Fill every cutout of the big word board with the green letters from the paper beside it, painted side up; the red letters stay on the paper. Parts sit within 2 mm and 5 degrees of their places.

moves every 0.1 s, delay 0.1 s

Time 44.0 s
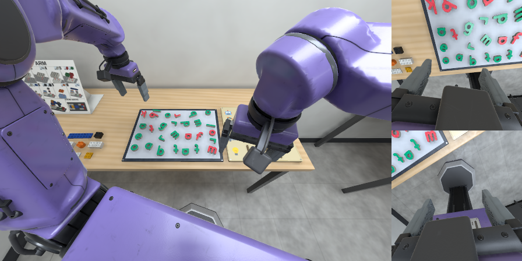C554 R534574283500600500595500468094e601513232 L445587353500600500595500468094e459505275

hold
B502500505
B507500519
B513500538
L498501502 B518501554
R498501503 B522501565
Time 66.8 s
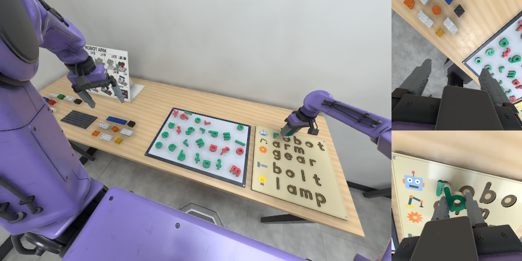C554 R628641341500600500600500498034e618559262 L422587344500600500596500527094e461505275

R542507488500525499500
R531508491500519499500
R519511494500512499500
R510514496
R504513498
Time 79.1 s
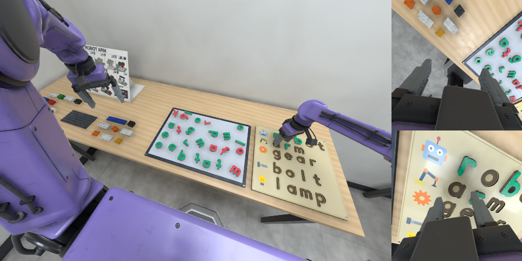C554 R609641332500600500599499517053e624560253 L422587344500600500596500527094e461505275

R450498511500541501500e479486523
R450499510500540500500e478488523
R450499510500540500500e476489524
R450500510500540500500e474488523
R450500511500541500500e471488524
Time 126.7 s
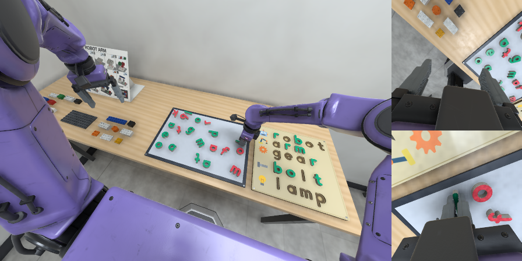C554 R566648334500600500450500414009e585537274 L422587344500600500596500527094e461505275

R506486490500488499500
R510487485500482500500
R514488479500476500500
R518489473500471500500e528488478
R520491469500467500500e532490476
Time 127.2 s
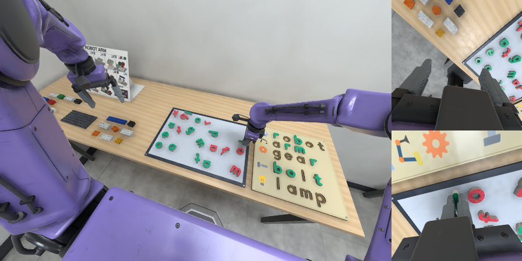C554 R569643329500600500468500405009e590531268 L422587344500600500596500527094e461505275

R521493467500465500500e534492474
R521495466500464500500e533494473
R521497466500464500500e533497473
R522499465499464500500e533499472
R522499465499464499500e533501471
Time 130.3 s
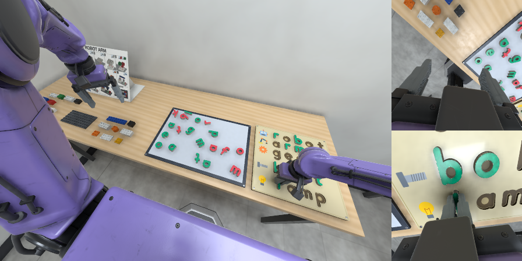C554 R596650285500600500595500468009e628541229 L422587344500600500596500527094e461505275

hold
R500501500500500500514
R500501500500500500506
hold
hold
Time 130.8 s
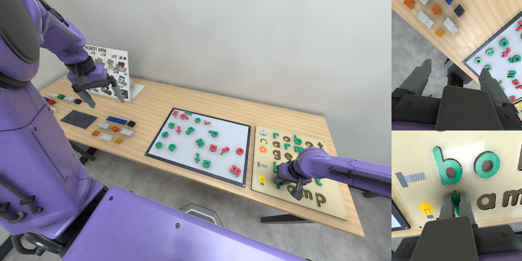C554 R596650285500600500595500468015e628541229 L422587344500600500596500527094e461505275

R500495500
R500486500
R497481501500498500500
R491481502500495500500
R482483504500489500500e495493504
R471485507500482500500e492493514
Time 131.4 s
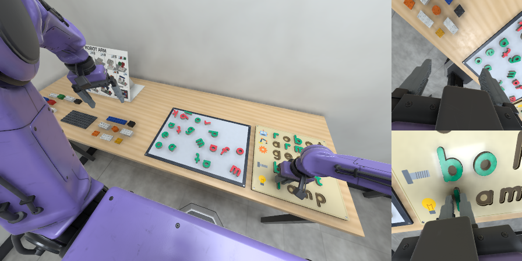C554 R595645286500600500596500471015e627538228 L422587344500600500596500527094e461505275

R459487510500475500500e488494526
R449490513499469500500e484493537
R442493514500466500529e479494544
R438496515500464500500e475496548
R436498515500463501500e472499549
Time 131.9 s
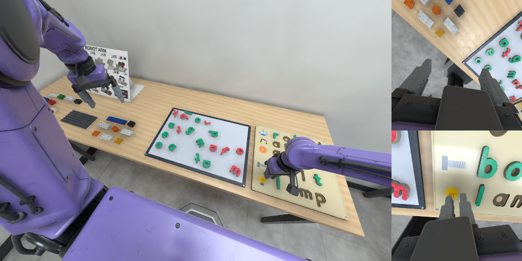C554 R578641290501600500600499505029e621536241 L422587344499600500596500527094e461505275

R435499515500463501500e470502549
R435500516500463501500e468505548
R435500516500463501500e466508546
R435500516500464501500e465510544
R435501516500464501500e463513542
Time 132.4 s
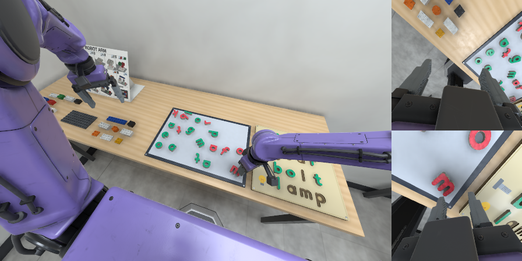C554 R554640297501600500586499552044e608537260 L422587344499600500596500527094e461505275

R436501516500464501500e462515539
R436503516500463501500e460518537
R438505515500464501500e460520534
R443509514501466501500e462522531
R451511511501471501500
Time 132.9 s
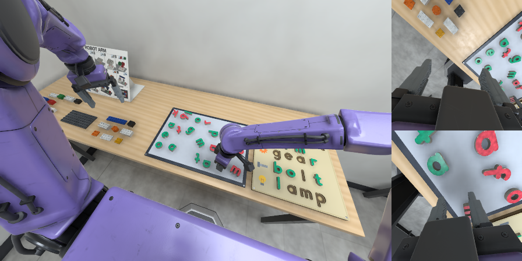C554 R530641303501600499552500585044e593543274 L422587344499600500596500527094e461505275

R463512509501477501500
R475510506500485501500
R487507504
hold
hold
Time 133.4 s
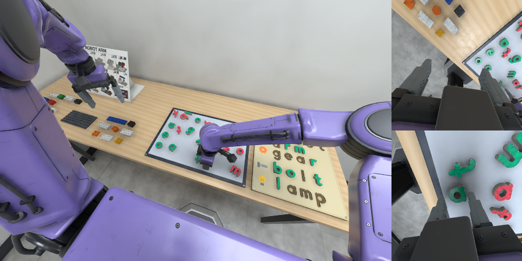C554 R518645306500600499529501596044e586549279 L422587344500600500596500527094e461505275

hold
hold
R500507501501499500500
R500514501
R500516501
R500512500500499500500
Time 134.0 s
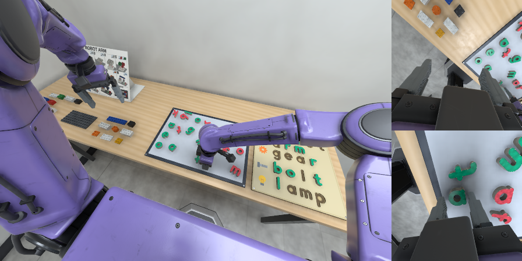C554 R518648306500600500528500596044e585550280 L422587344500600500596500527094e461505275

hold
R500503500500499500487
R500501500500500500500
hold
hold
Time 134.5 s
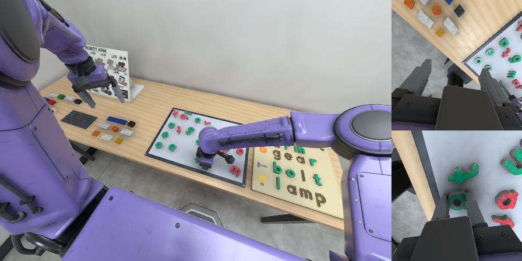C554 R518650306500600500528500596034e585551281 L422587344500600500596500527094e461505275

R500499500
R500492500e504499498
R501485499
R506481498500504500500
R514481496500508500500
R527483491500515500500
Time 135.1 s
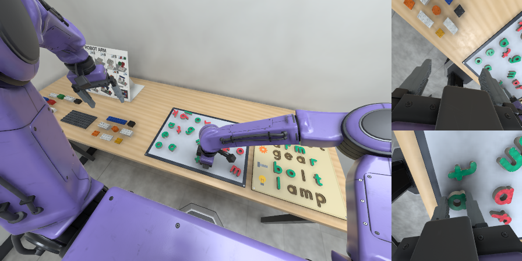C554 R519645306500600500530500595034e587548279 L422587344500600500596500527094e461505275

R540485487500522500500e532480478
R554488483500528500500
R564491480499533500500
R569495478499535500500e548481458
R572497477499537500500e548485453
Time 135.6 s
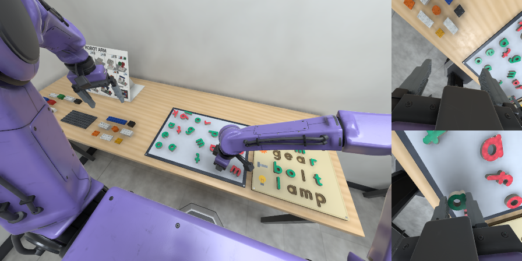C554 R539641300500600501561500579034e602540267 L422587344500600500596500527094e461505275

R572499477499537500500e547489450
R573500477499537499500e545492446
R572500476499537499500e542496443
R573500476499537499500e540500438
R572500476500537499500e537504435
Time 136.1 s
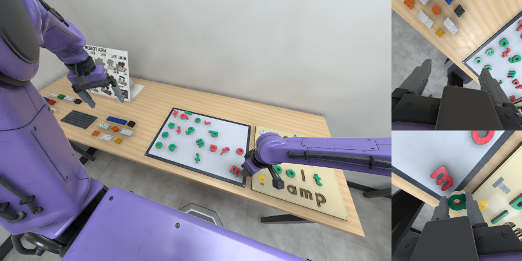C554 R566640291500600500591500541034e619537246 L422587344500600500596500527094e461505275

R573501476500537499500e533509432
R572501476499538499500e529514431
R572502477499537499500
R567505478499535500500
R561507480499532500500
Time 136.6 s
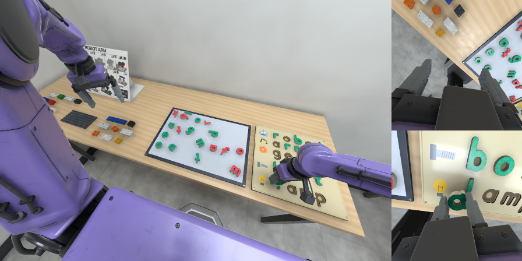C554 R593640282499600501600501493034e630543219 L422587344500600500596500527094e461505275

R549509483499526499500e508516460
R537510488499519499500
R523513492499512499500
R512516496
R505513498
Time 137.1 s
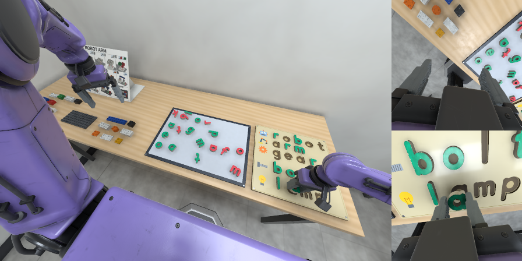C554 R607645277499600500595500468034e632548209 L422587344500600500596500527094e461505275

R502509499
hold
hold
R500500500
hold
R500500500500500500492
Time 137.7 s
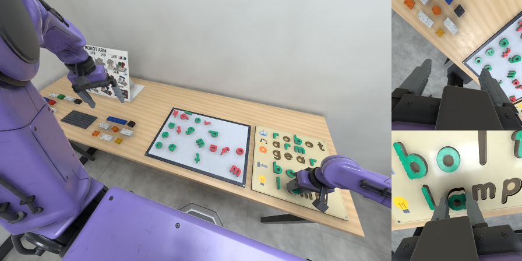C554 R608647277500600500595500468034e633549210 L422587344500600500596500527094e461505275

R500502501
R500505501
R500508501
R500509501
R500507501
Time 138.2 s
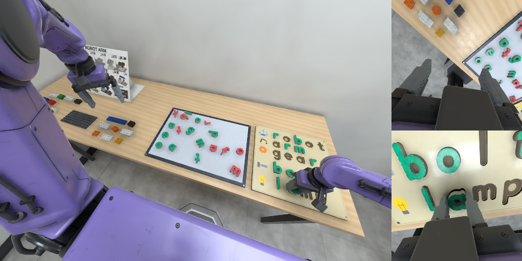C554 R608649277500600500595500468034e633549211 L422587344500600500596500527094e461505275

hold
hold
hold
hold
R500500500500500500514
R500500500500500500506
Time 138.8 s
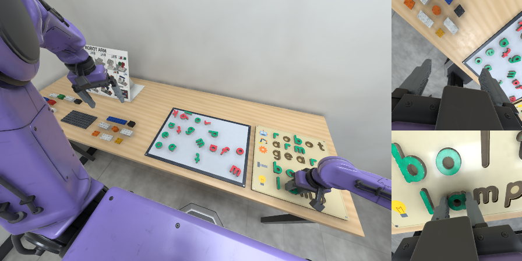C554 R608650278500600500595500468034e633549212 L422587344500600500596500527094e461505275

hold
hold
R500495499e500501496
R500487499e499498492
R496481502500501500500e498494493
R490479506500502500500
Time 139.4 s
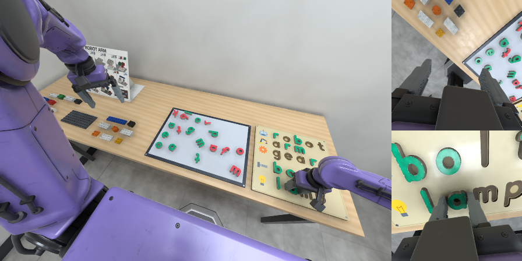C554 R607648277500600500595500468040e633549210 L422587344500600500596500527094e461505275

R478481514500505500500
R464483522500509500500
R449487531500512500500e480468559
R436491538500515500500e471467574
R426495542500516500513e462471583
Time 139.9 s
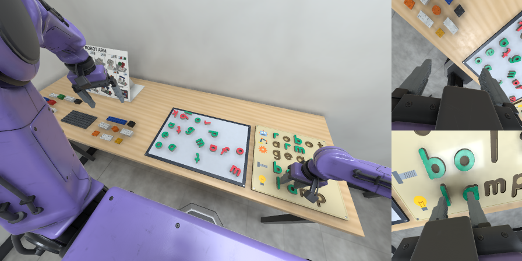C554 R597641285501600500591499459040e627539225 L422587344499600500596500527094e461505275

R421498545500517501500e453477584
R418499546501517501500e447484579
R418500546501518502500e443490572
R418500546501518502500e440496565
R419500545501518502500e437501558
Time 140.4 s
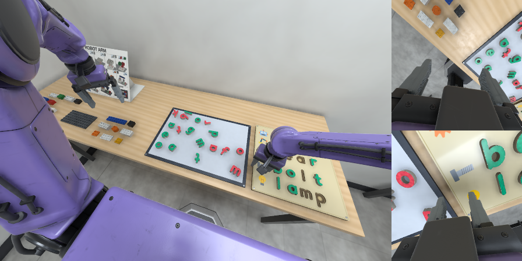C554 R569640302502600499579498439053e608532255 L422587344499600500596500527094e461505275

R419500546501518502500e436506552
R419500546501518501500e434510546
R420500546501518501500e434515541
R420501546501517501500e433520536
R423504544501517501500e434525531
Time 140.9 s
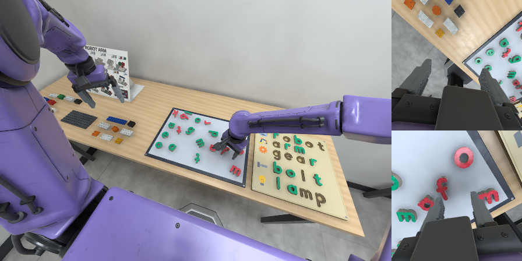C554 R539641320501600499563499422053e583536274 L422587344499600500596500527094e461505275

R428507542501516501500e437530526
R439510535501514501500e446531520
R453513527501511501500
R469512518
R484508511502504500500
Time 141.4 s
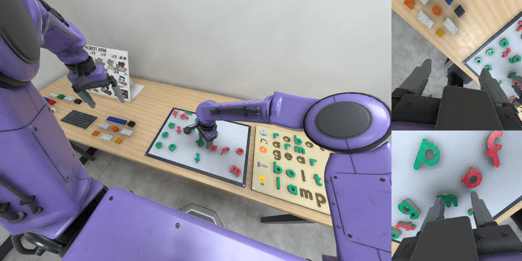C554 R515644333500600499547499412053e564547282 L422587344500600500596500527094e462505275

hold
hold
hold
hold
hold
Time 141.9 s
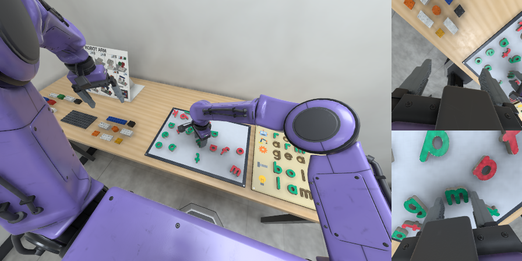C554 R512645336500600500545500411053e561548283 L422587344500600500596500527094e461505275

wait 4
R501507500
R501513500
R501515499
R501512500
hold
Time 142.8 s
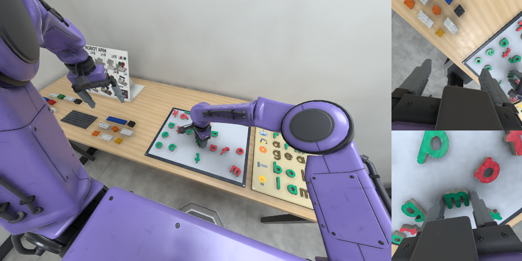C554 R512649336500600500545500411053e561550283 L422587344500600500596500527094e461505275

R501503500500500500488
hold
R500500499
hold
R500498500
R500492500
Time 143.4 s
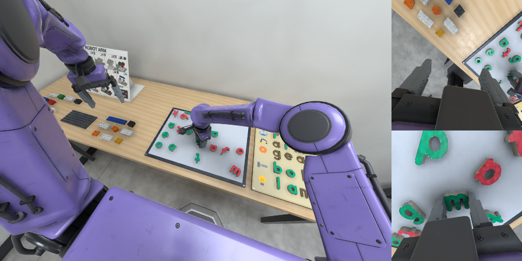C554 R512650336500600500545500411044e561550283 L422587344500600500596500527094e461505275

R501485499
R507481496500498500500
R515480491500497500500e519483494
R530482483500494500500
R544484475500491500500
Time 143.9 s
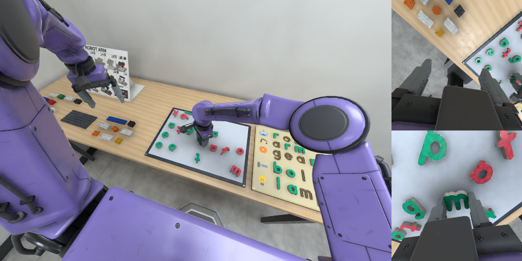C554 R516643333500600500547500412044e565545281 L422587344500600500596500527094e461505275

R559487467500488500500
R569491461499486500500e561472474
R575495458499485500500e566477470
R577498456499484500500e568483465
R578500455499484500500e567487460
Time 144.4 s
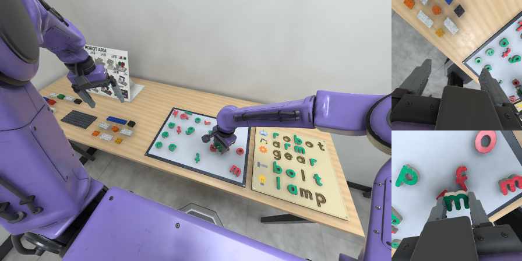C554 R541640320500600501562501421044e587534271 L422587344500600500596500527094e461505275

R578500454499484500500e566491454
R578500454499484500500e564496449
R578500454499484500500e563501443
R578501455499484499500e560506437
R578501455499484499500e557511430
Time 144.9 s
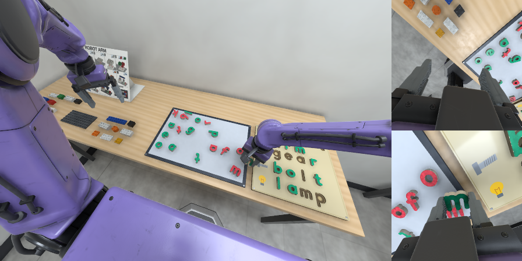C554 R570640302499600501577501436044e612532251 L422587344500600500596500527094e461505275

R579501455499484499500e552517424
R578501454499484499500e547524417
R578501454499484499500e540532412
R576503455499485499500e532539411
R567505460499486499500
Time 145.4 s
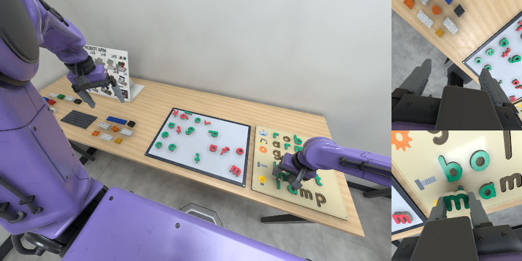C554 R600639285500600501588501453044e630542219 L422587344500600500596500527094e461505275

R554508466498487500500e502503453
R544509472498489500500e483467485
R538508477499492499500e476452504
R532509483500494498500e478459510
R522512489e485474515
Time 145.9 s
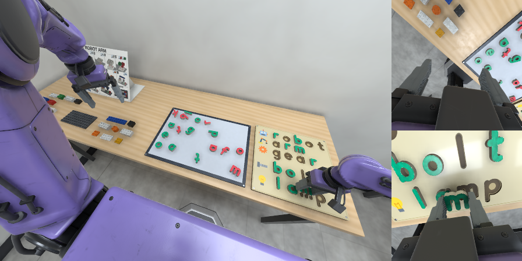C554 R618643274499600500594501466044e627536208 L422587344500600500596500527094e461505275

R513515493e491485519
R506512497e495492516
R502507499
hold
hold
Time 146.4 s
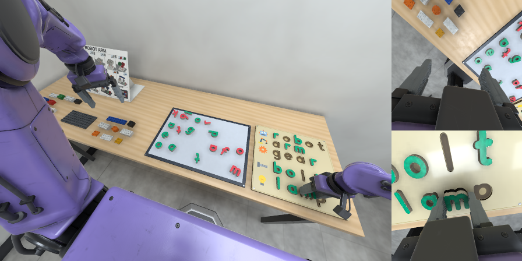C554 R621647273500600500595500468044e624532213 L422587344500600500596500527094e461505275

hold
hold
R500502501499500500492e499499505
R500505501e499498509
R500508501e498498513
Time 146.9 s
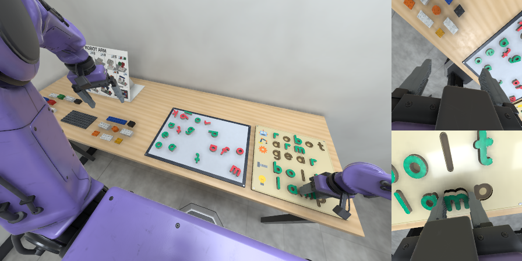C554 R621647273500600500595500468043e624532215 L422587344500600500596500527094e461505275

R500509501e498498513
R500508500e498498510
Re499499506
hold
hold
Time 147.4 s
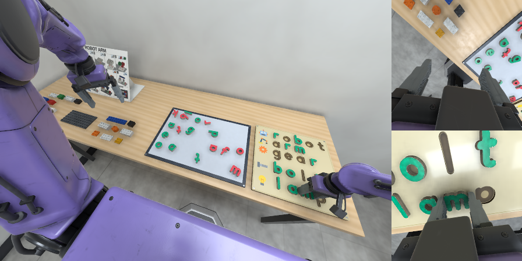C554 R621650273500600500595500468043e624531218 L422587344500600500596500527094e461505275

hold
R500501500500500501514
R500501500500500501506
hold
hold
R499495500
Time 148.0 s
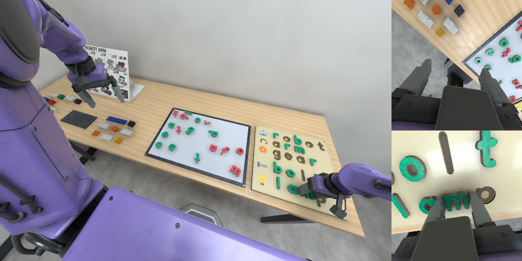C554 R621650273499600500595500468049e624532218 L422587344500600500596500527094e461505275

R500486500
R497480502500501499500
R492479507500504499500
R481482515500509500500
R469484526500515500500e486486526
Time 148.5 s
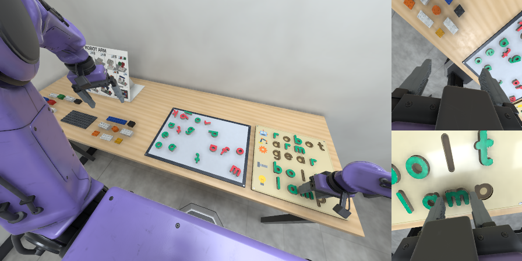C554 R619644275500600500594500465049e621528217 L422587344500600500596500527094e461505275

R457487536500521500500e480485541
R448490545500525500500
R440494550500528501494
R436497552500529501500
R433499554501529501500e455494564
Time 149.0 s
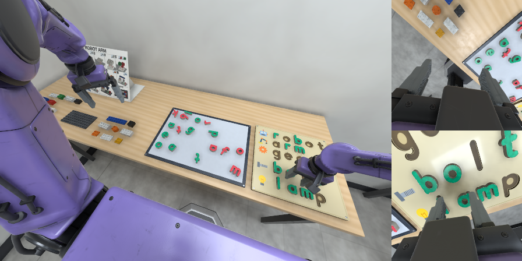C554 R603640289501600500580499440043e610522237 L422587344499600500596500527094e461505275

R433500554501530501500e452498559
R433501554501530501500e451503555
R433501554501530501500e449506550
R433500554501530501500e448510546
R433500555501530501500e447513542
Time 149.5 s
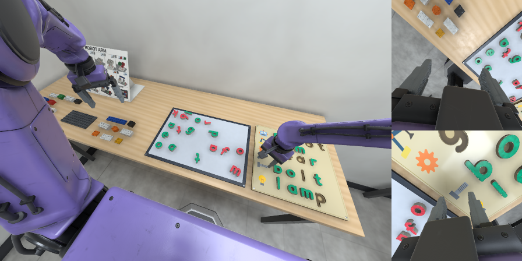C554 R579640310501600499551499414043e592522259 L422587344499600500596500527094e461505275

R434500555501530501500e446517538
R434500555501530501500e446521535
R434501554501530501500e446525532
R434501555501530500500e447530530
R436504552501529500500e454536528
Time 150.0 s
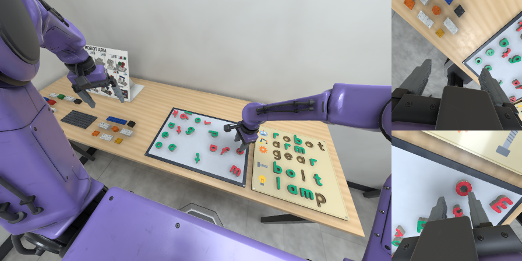C554 R554640330500600499514499401043e571530273 L422587344499600500596500527094e461505275

R440507549501527500500e466543527
R450511541501523501500e476544523
R462513532501518501500e481539518
R476511522501513500500e486529512
R487507513e491517506
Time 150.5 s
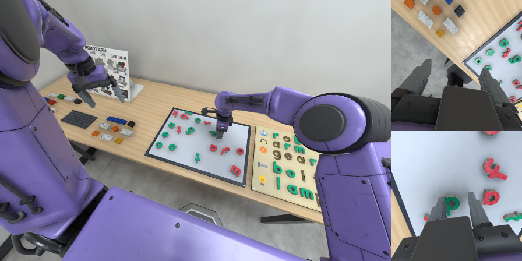C554 R534644347500600499482499402043e561546281 L422587344500600500596500527094e461505275

hold
hold
R500500501
hold
hold
R500507500e503505502
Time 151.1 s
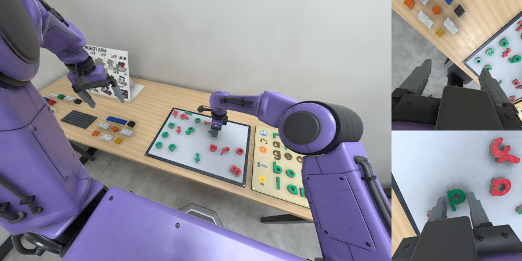C554 R532645349500600500478500403043e559548282 L422587344500600500596500527094e461505275

R500513500e507510503
R501515500
R501512500
hold
R500503500501500500488
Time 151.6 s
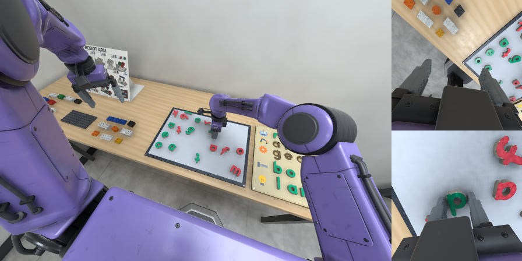C554 R532649349500600499478500402043e561551283 L422587344500600500596500527094e461505275

hold
R500500500
hold
R500498500
R500492500
R501485499
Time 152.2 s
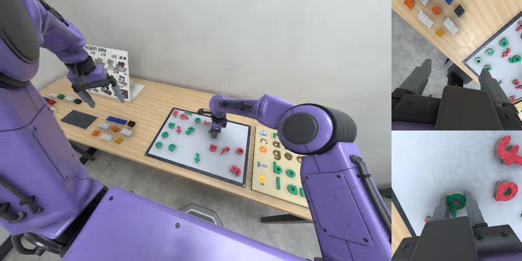C554 R532649349500600500478500402034e561550283 L422587344500600500596500527094e461505275

R506480495500497501500
R514480488500494501500
R528481478500488500500
R542484467499482500500e538464482
R556488457499477500500e550463476
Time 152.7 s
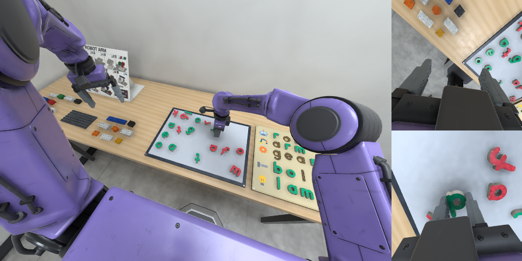C554 R539642344500600501487501401034e567541279 L422587344500600500596500527094e461505275

R565492449499473500500e559465471
R570496445499471500500e562469466
R572498442499470500500e563475461
R572499441499470500500e563481457
R572500441499470500500e563486452
